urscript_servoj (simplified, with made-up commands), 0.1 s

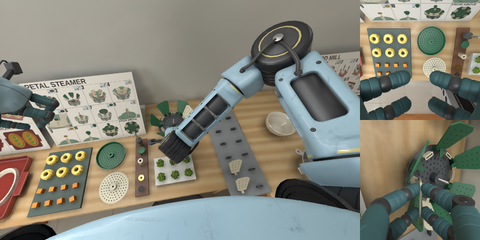R joints 100 7 -128 123 -133 75 -48, 389 -25 105, 57 -4 -82, 82 -1 57, 0, tips 18 -6 132, 19 8 131, -19 7 131, -19 -7 131. L joints 101 82 -81 124 -77 106 -46, 368 323 322, 0 0 -100, 0 -100 0, 20, tips 19 18 109, 19 -18 109, -19 -18 109, -19 18 109. Torso joints 770. Base. Head -9 57. Camera 122 -9 637, 53 -8 -84, -15 -99 0
right: servoj([1.7519, 0.1217, -2.2336, 2.1459, -2.3222, 1.3176, -0.8435])
right: rq_move(255)
right: set_thumb([0.018, -0.006, 0.132])
right: set_index([0.019, 0.008, 0.131])
right: set_middle([-0.019, 0.007, 0.131])
right: set_ring([-0.019, -0.007, 0.131])
left: servoj([1.7621, 1.4233, -1.4128, 2.1559, -1.3507, 1.8429, -0.8057])
left: rq_move(210)
left: set_thumb([0.019, 0.018, 0.109])
left: set_index([0.019, -0.018, 0.109])
left: set_middle([-0.019, -0.018, 0.109])
left: set_ring([-0.019, 0.018, 0.109])
set_torso([0.770])
set_base([0.000, 0.000, 0.0000])
set_head([-0.1517, 0.9984])

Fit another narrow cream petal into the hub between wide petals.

right: servoj([1.7452, 0.1184, -2.2390, 2.1390, -2.3287, 1.3148, -0.8414])
right: set_thumb([0.018, 0.000, 0.129])
right: set_index([0.019, -0.002, 0.127])
right: set_middle([-0.019, -0.001, 0.128])
right: set_ring([-0.019, 0.001, 0.127])
left: set_ring([-0.019, 0.018, 0.110])
set_base([0.000, 0.000, 0.0001])
set_head([-0.1503, 0.9979])
